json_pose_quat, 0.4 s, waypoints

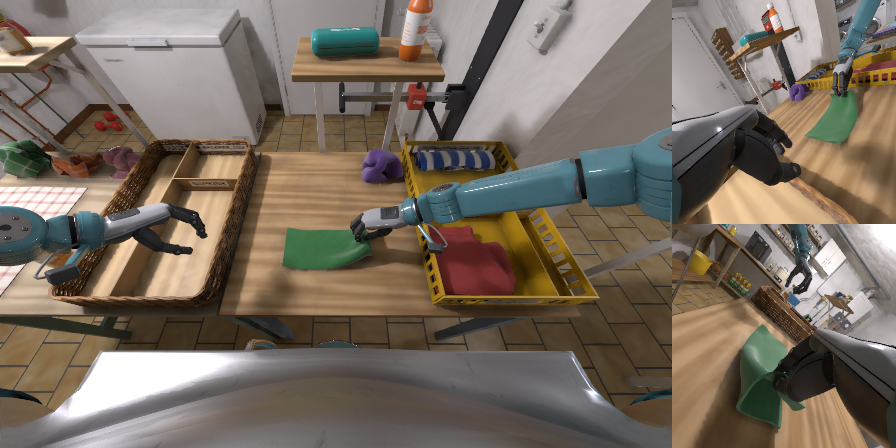R 418 -71 60, 3 31 -95, 11 95 31, 0, tips 14 42 123, 21 56 125, 4 55 124. L 353 303 162, -2 -40 -92, -84 50 -20, 26, tips 15 -27 125, 21 -67 126, 4 -67 126. Base. Head 0 57. Camera 127 0 581, 54 0 -84, 0 -100 0
{"right": {"position": [0.418, -0.071, 0.060], "rotation": [0.008, 0.055, 0.986, 0.156], "gripper": 0.000, "thumb": [0.014, 0.042, 0.123], "index": [0.021, 0.056, 0.125], "middle": [0.004, 0.055, 0.124]}, "left": {"position": [0.353, 0.303, 0.162], "rotation": [0.105, 0.468, -0.860, 0.174], "gripper": 0.026, "thumb": [0.015, -0.027, 0.125], "index": [0.021, -0.067, 0.126], "middle": [0.004, -0.067, 0.126]}, "base": [0.000, 0.000, 0.000], "head": [0.001, 1.000]}

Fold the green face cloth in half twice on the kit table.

{"right": {"position": [0.418, -0.085, 0.033], "rotation": [0.009, 0.054, 0.982, 0.181], "thumb": [0.017, 0.052, 0.119], "index": [0.020, 0.046, 0.121], "middle": [0.005, 0.054, 0.123]}, "left": {"position": [0.353, 0.304, 0.162], "thumb": [0.015, -0.026, 0.125], "middle": [0.004, -0.067, 0.125]}, "base": [0.000, -0.001, 0.000]}
